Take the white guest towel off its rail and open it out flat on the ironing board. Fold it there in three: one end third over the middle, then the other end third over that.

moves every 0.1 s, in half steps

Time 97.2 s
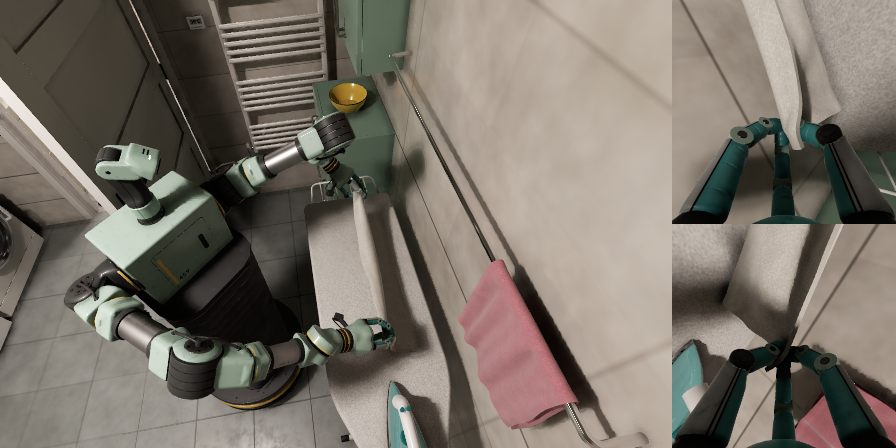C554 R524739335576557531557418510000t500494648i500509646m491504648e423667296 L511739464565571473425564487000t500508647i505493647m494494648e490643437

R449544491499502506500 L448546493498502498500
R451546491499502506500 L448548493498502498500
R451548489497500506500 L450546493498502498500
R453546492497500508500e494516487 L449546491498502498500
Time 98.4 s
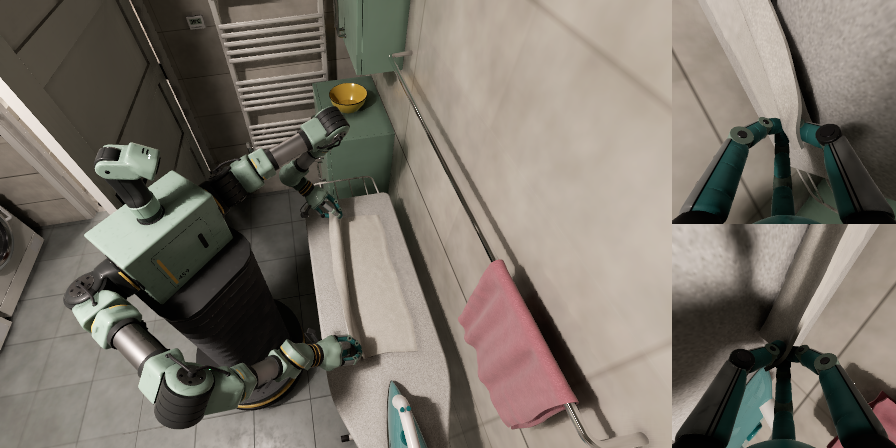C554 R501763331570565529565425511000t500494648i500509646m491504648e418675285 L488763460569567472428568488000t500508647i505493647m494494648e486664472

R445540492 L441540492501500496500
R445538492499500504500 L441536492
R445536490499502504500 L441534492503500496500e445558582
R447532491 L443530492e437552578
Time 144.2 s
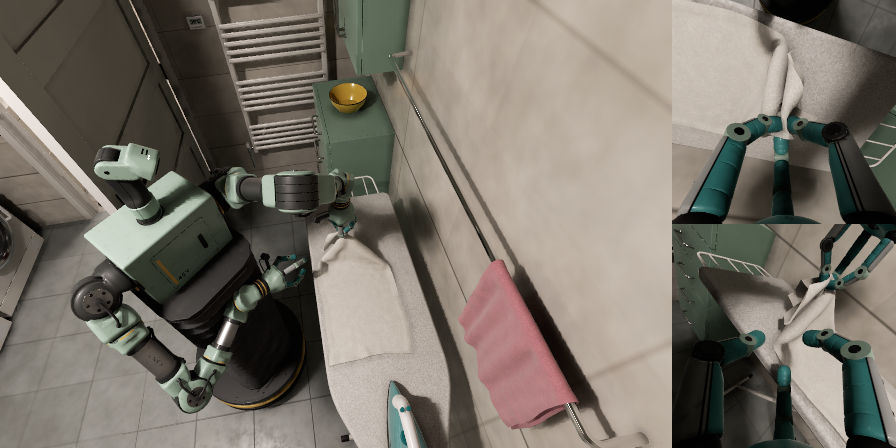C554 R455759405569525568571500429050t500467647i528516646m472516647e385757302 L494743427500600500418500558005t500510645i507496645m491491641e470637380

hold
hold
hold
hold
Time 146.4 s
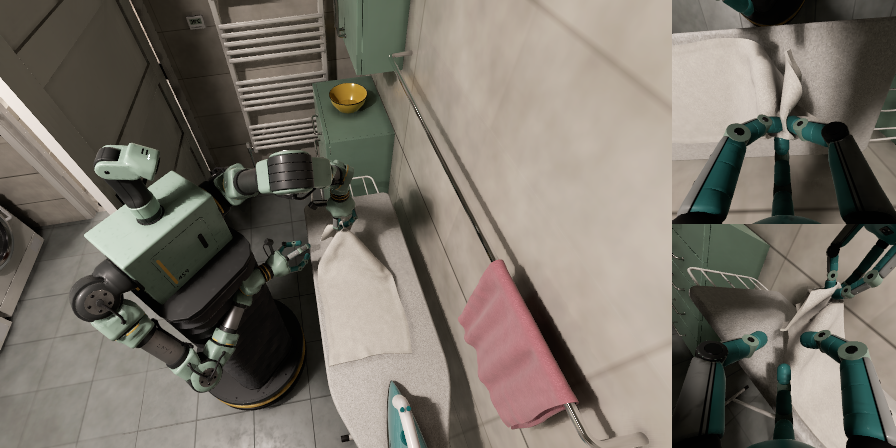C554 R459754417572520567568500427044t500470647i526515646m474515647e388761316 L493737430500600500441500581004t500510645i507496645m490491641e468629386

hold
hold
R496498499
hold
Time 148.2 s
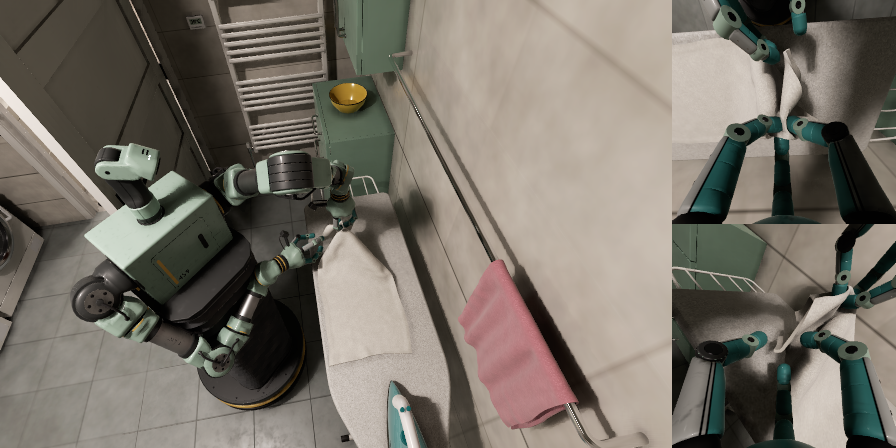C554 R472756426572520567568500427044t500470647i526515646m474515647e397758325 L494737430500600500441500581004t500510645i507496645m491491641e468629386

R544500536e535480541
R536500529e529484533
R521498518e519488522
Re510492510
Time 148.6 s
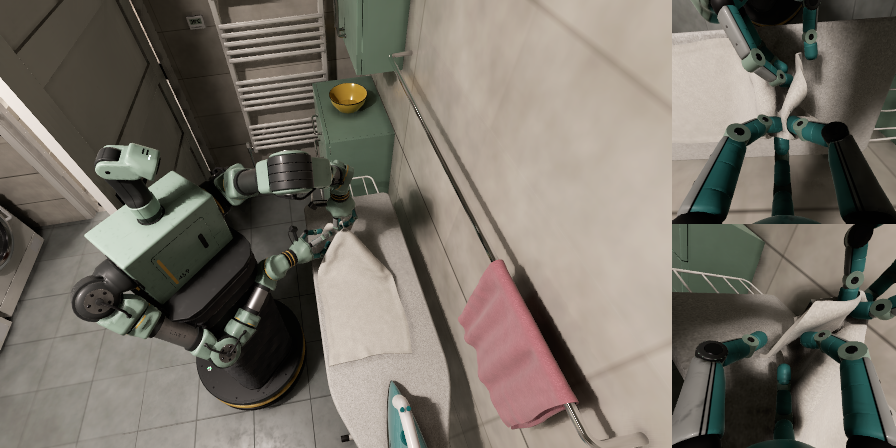C554 R478756431572520567568500427044t500470647i526515646m474515647e401756331 L493737430500600500441500581004t500510645i507496645m491491641e467629386

hold
hold
hold
hold
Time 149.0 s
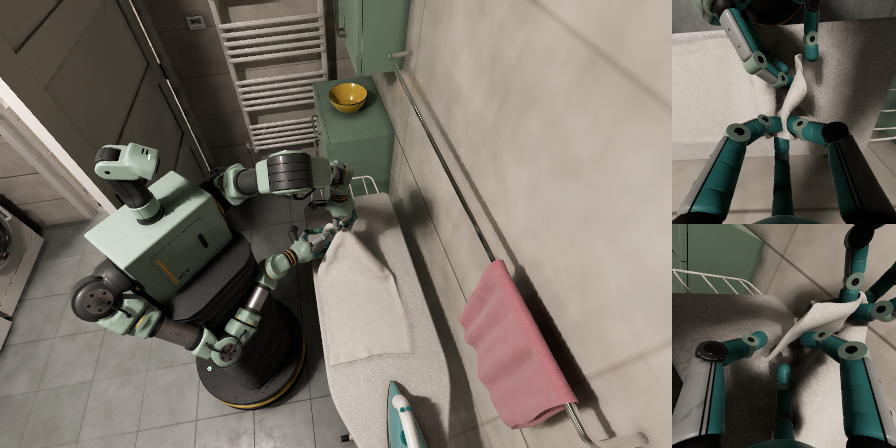C554 R478756431572520567568500427044t500470647i526515646m474515647e402755331 L493737430500600500441500581004t500510645i507496645m491491641e468629386

hold
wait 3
R502498502t500503500i499499500m501499500
R505500505t500506500i496498500m504498500
R507502505t500506500
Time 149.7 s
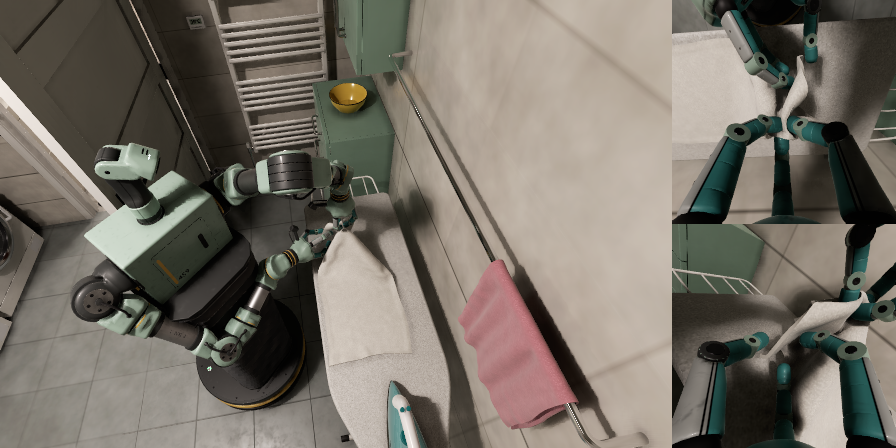C554 R479756431572520567568500427040t500473647i524514646m476514647e402755332 L493737430500600500441500581004t500510645i507496645m491491641e468629386

R509502506t500506500i496498500m504498500
R509502506t500505500i496497500m504497500e511492504
R507500505i496497500m504497500e516488503
R503498505t500506498i494497498m506496498e514490500
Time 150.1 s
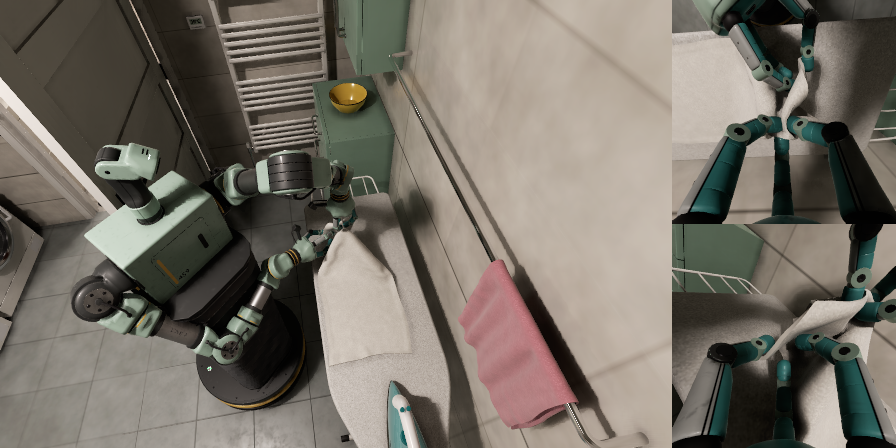C554 R481757432572520567568500427028t500479647i520511646m480511647e403754333 L493737430500600500441500581004t500510645i507496645m491491641e468629386

Rt500514494i484491492m517491492e510492500
Rt500517492i481489489m520489489
Rt500508497i490494495m510494495
Rt500502500i499499500m502499500
Rt500499501i501500502m499500501
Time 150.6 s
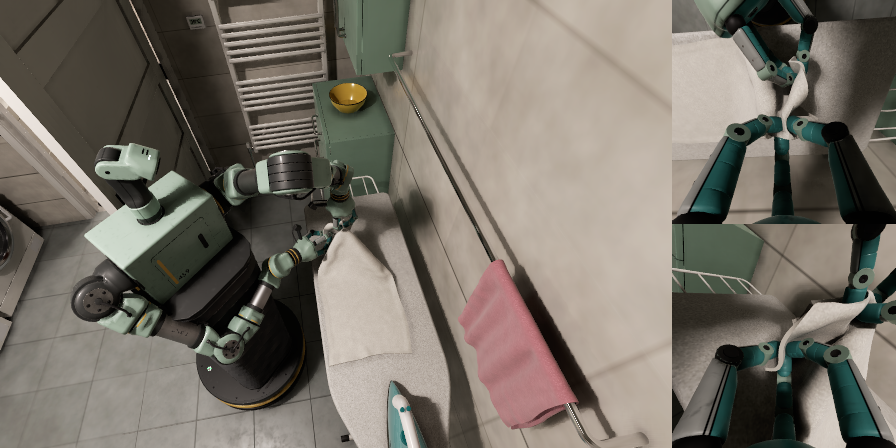C554 R481757433572520567568500427005t500489644i509506642m491505643e404754333 L493737430500600500441500581004t500510645i507496645m491491641e467629386

Rt500499501i503501502m498501501
Rt500498501i503501502m497501502
Rt500498501i503502502m497502502
Rt500498502i503502502m497502502
Ri503501501
Ri502501501m498501501
hold
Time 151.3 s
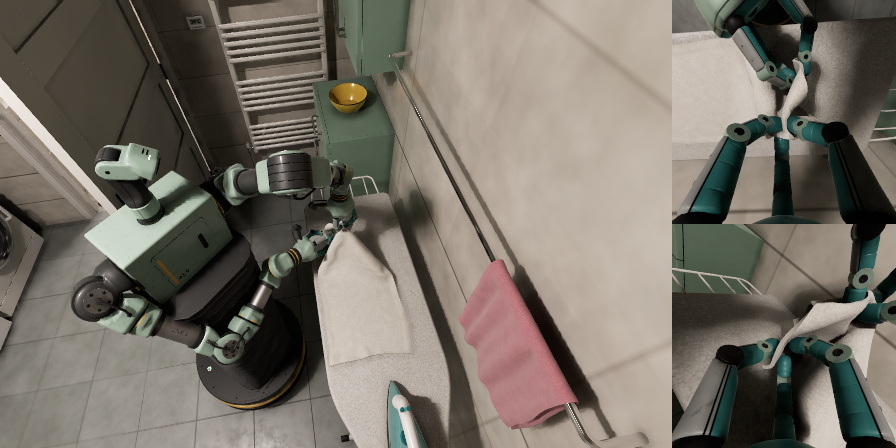C554 R481757433572520567568500427014t500486646i514508646m487508646e404754333 L493737430500600500441500581004t500510645i507496645m491491641e467629386

hold
Lt500476485
Rt500505498i494497498m506497498
Rt500513493i484491491m516491491
Rt500521487i474485481m525485481
Rt500521487i475485480m525485480 Lm518514486
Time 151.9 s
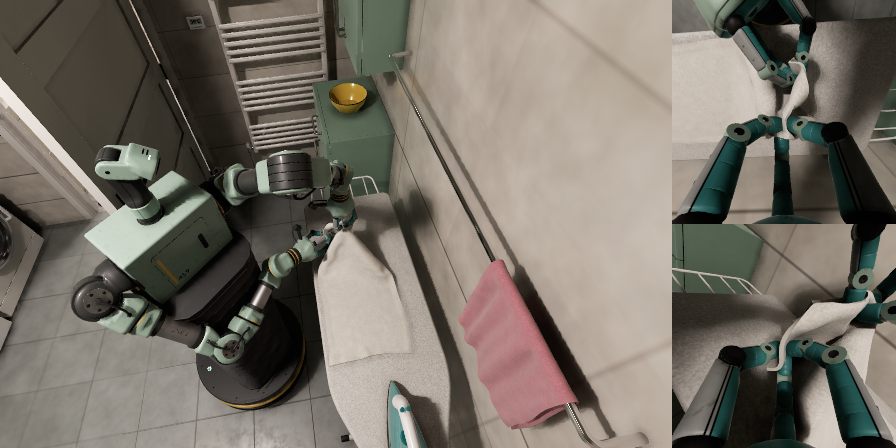C554 R481757433572520567568500427002t500492644i508506643m492505643e404754333 L493737430500600500441500581004t500510645i507496645m491491641e467629386

hold
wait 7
R500498500 L503500507500496500500
R502500498 L510504514500490500500
R504500499 L520514526500482500500
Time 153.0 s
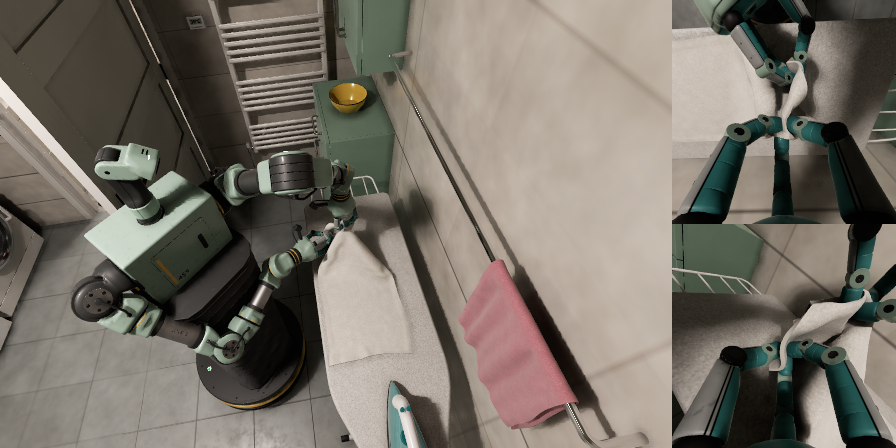C554 R481757433572520567568500427002t500492644i507506643m493506643e404754333 L494737431499600500439500579004t500510645i507496645m491491641e468630386

R507500497 L527522533500476500500e542532526
R507500497 L531532542500470500500
R509500495 L532540546500468498500
R509500495 L532548548500468498500
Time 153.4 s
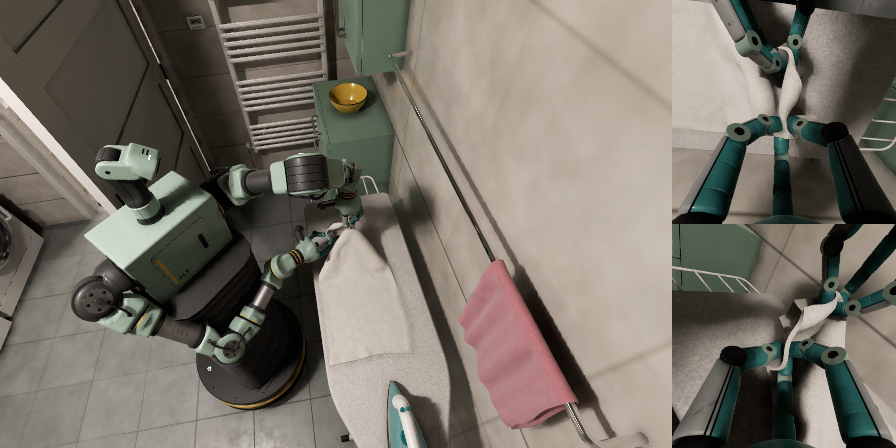C554 R483758432572520567568500427002t500492644i507506643m493506643e405753333 L500743438499600500427500568004t500510646i507496645m491491641e476635390

R509500495 L528552546500470498500
R507500495 L524550537500474498500i470517475
R503500496 L517542529500480498500
L509526518
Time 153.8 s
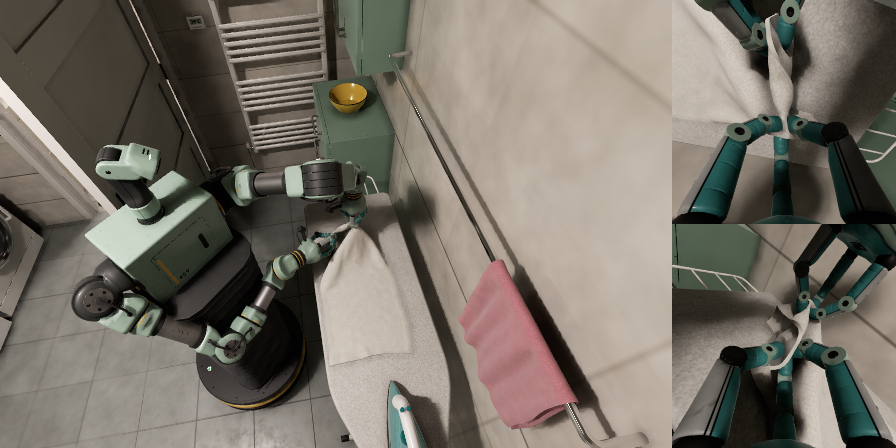C554 R485758432572520567568500427002t500492644i507506643m493506643e406752333 L504751444500600500418500558005t500510646i507497645m491491641e483644395

R498498498 L503512509
L500502502500498500500
hold
hold
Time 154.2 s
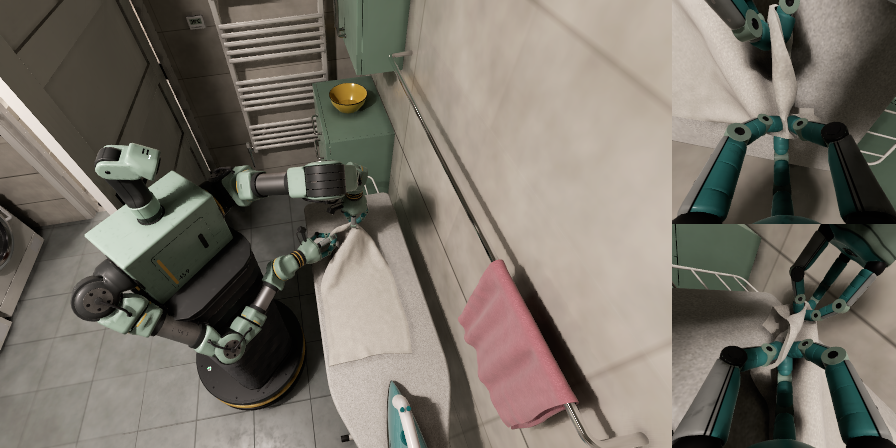C554 R485759431572520567568500427002t500492644i507506643m493506643e406752332 L505752444500600500418500557005t500510646i507497645m491491641e485646396

hold
hold
hold
L496496499
hold
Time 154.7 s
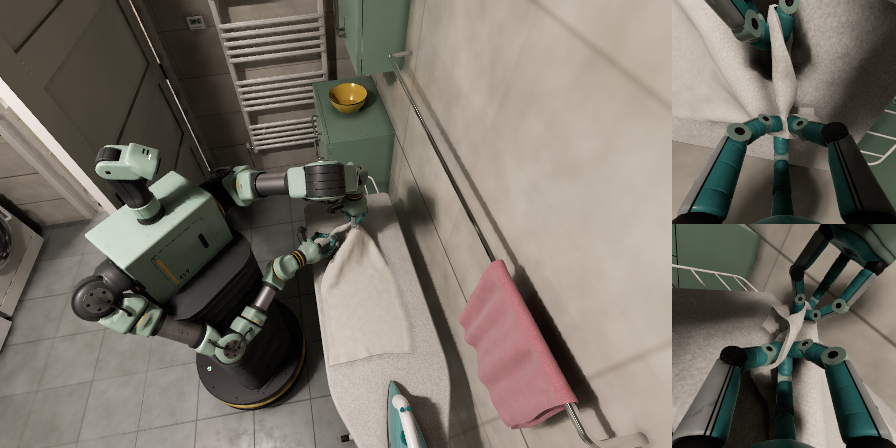C554 R485759432572520567568500427002t500492644i507506643m493506643e406752332 L505752444500600500417500557005t500510646i507497645m491491641e485646396

hold
hold
hold
hold
hold
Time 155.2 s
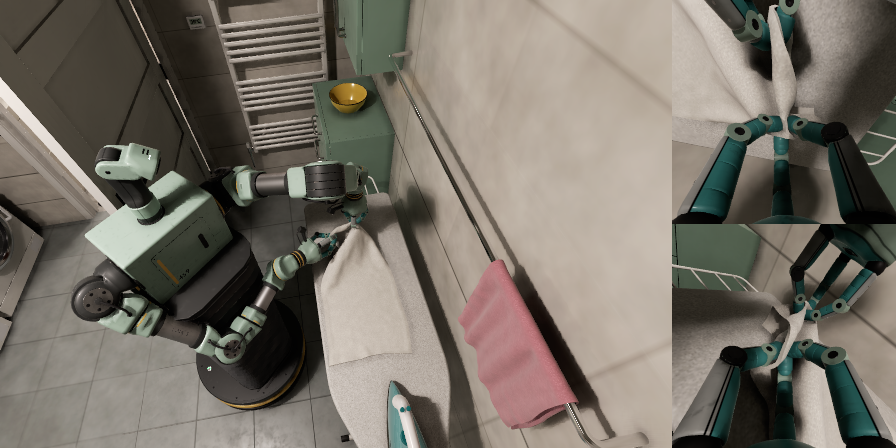C554 R485759432572520567568500427002t500492644i507506643m493506643e406752332 L505752444500600500418500557005t500510646i507497645m491491641e485646396

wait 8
L496498499
R493496493 L489500496
R491496484 L481504491e499500496
R484496473 L471508483
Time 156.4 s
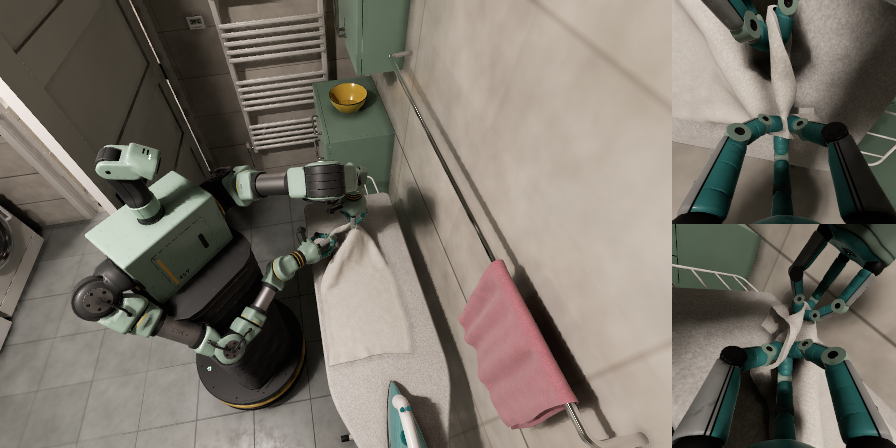C554 R484759431572520567568500427001t500492644i507506643m493506643e405753332 L504753444500600500418500557005t500510646i507497645m491491641e485646396

R482494464 L461512477
R477494459e489500457 L456518474
R475494457e490500454 L452522473
R473494459e486502455 L452526473
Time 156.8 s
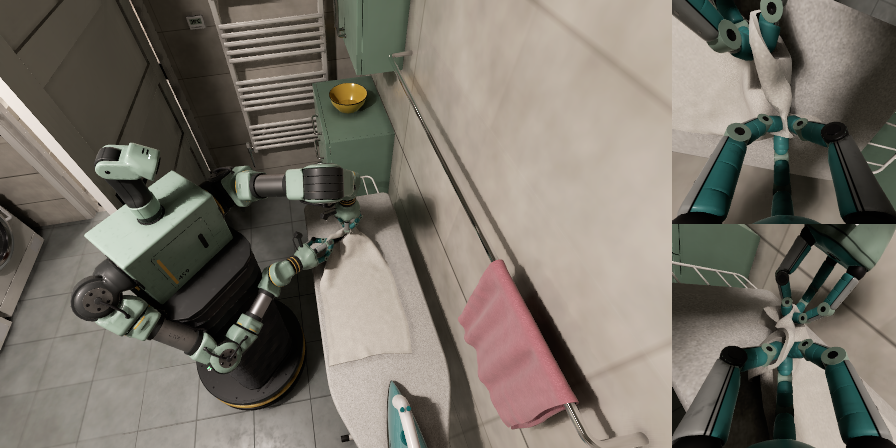C554 R481758425572520567568500427001t500492644i507506643m493506643e403753325 L498756440500600500418500557005t500510646i507497645m491491641e484646393

R471494458e483504456 L454528474
R469494458e481504456 L456530472
R469492458e481502456 L456532472
R469492458e481500456 L458534474
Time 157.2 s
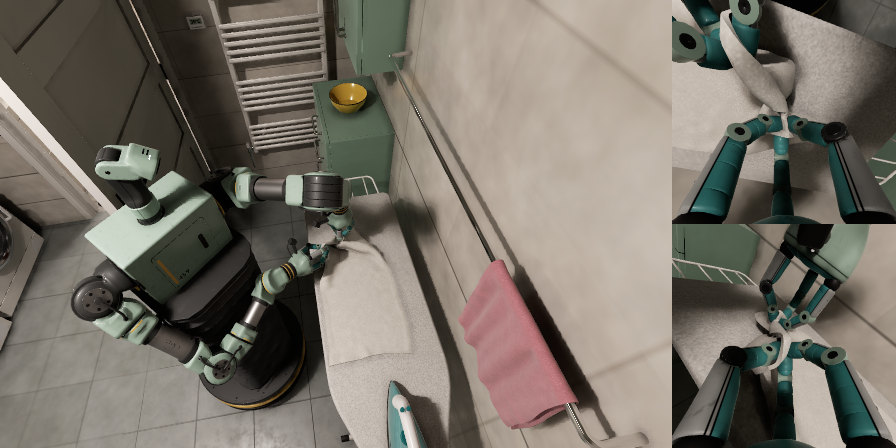C554 R477758418572520567568500427001t500492644i507506643m493506643e400754318 L491761436500600500417500557005t500510646i507497645m491491641e483650389

R470492460e481498458 L459532477
R473492467e484498465 L467528480
R478492474e487498471 L472522485e499538473
Rt500520487e493498483 L483514491
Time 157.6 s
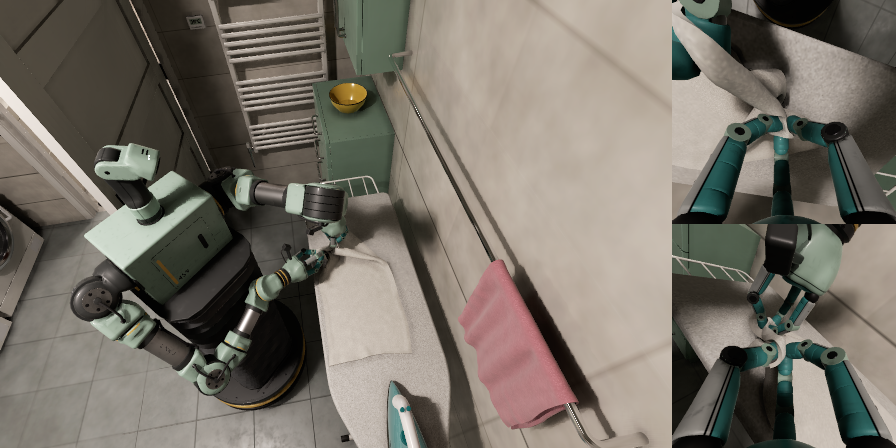C554 R473757412572520567568500427001t500492644i506506643m493506643e397754312 L486766432500600500417500556005t500510646i507497645m491491641e484655385

R492494490
hold
hold
hold
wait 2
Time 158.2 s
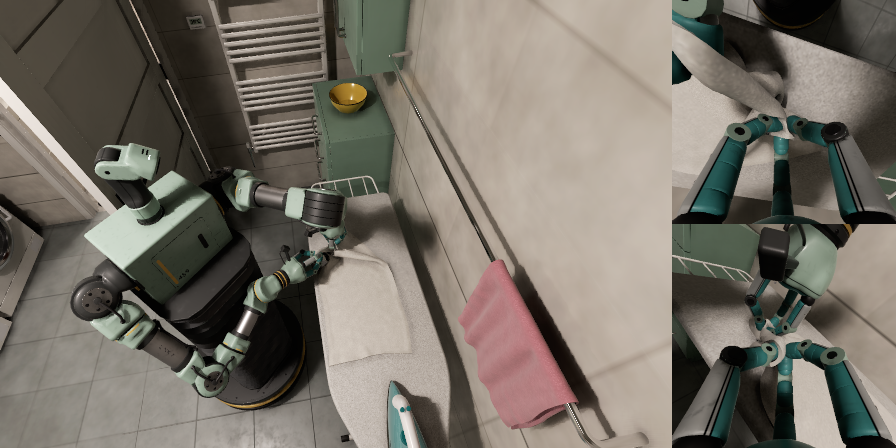C554 R473757411572520567568500427000t500492644i506505643m493506643e396754311 L485767431499600499418500557005t500510646i507497645m491491641e483657384

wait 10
L496496499500500500500
hold
hold
L498498502
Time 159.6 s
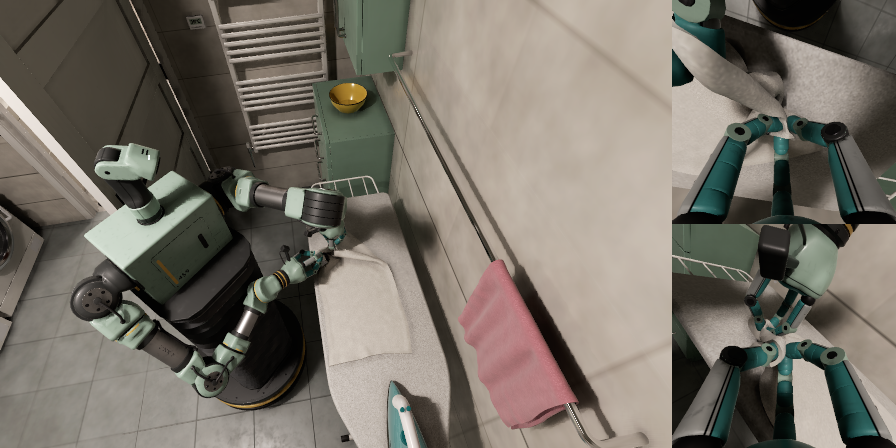C554 R472757411572520567568500427000t500492644i506505643m493506643e396754311 L485767431499600499418500557005t500510646i507497645m491491641e483656384

hold
Lt500476485i471516476m517514487
Lt500487491i482510486m508509494
Lt500507499i504497498m493500502
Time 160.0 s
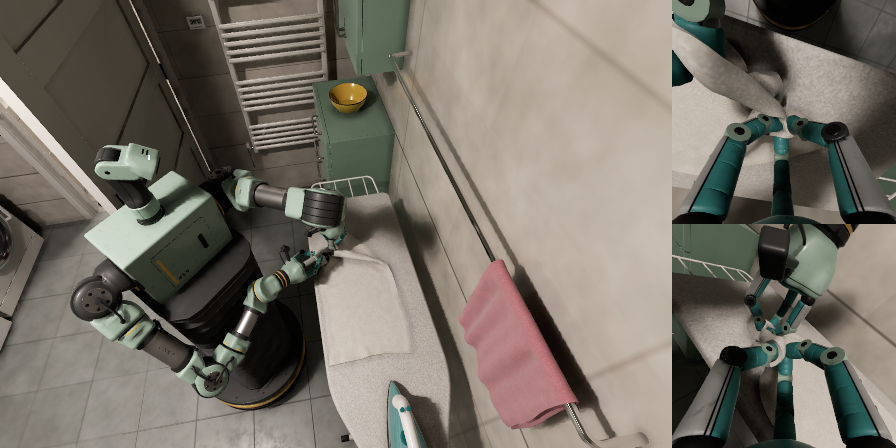C554 R473757411572520567568500427000t500492644i506505643m493506643e396754311 L485767431499600499418500557006t500511646i508497645m491491641e483656384

Lt500520501i518488501m483494505
Lt500521502i521487502m481492506
Lt500515501i518489502m485493503
Lt500505500i507496501m494497501
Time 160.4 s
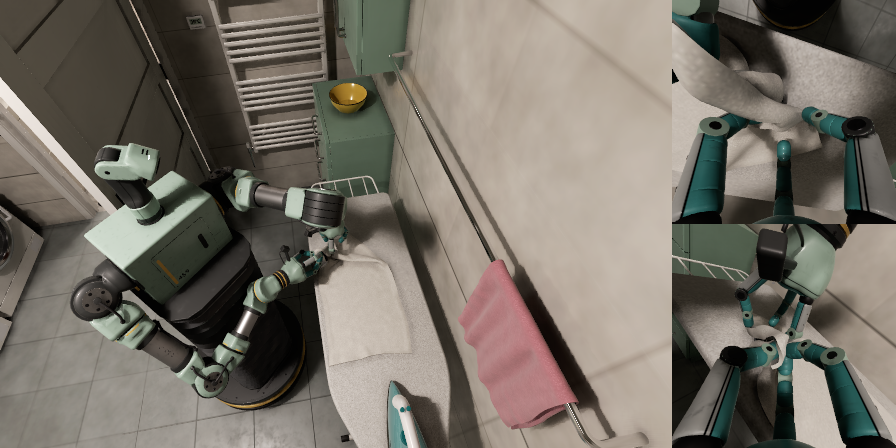C554 R472757411572520567568500427000t500492644i506506643m493506643e396754311 L485767431499600499418500557048t500533647i528484646m472484647e483657384

Lt500500499m499500500
Lt500499500
Li499501500
L498494500
L499478504500504498500
L503460507500510498500
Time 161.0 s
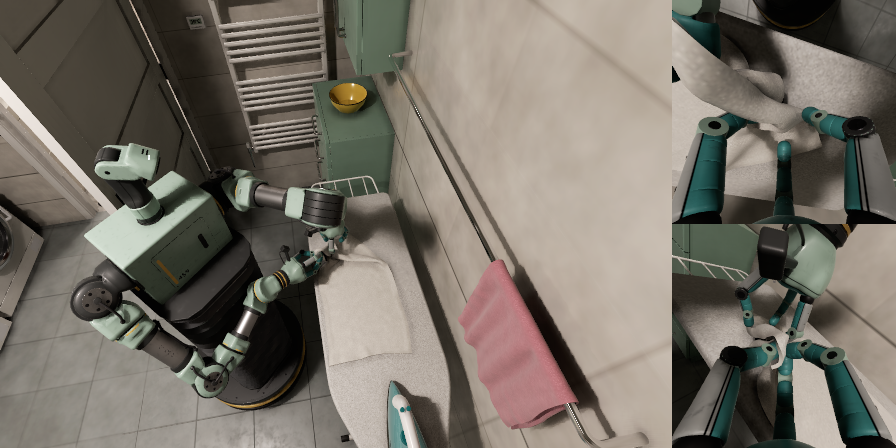C554 R473757411572520567568500427000t500492644i506506643m493506643e396754311 L485766431499600499418500557047t500532647i528484647m472484647e483656384

L506452513500520498500
L507454516500530500500
L510468522500538500500e499466526
L514478525500544500500e507478532
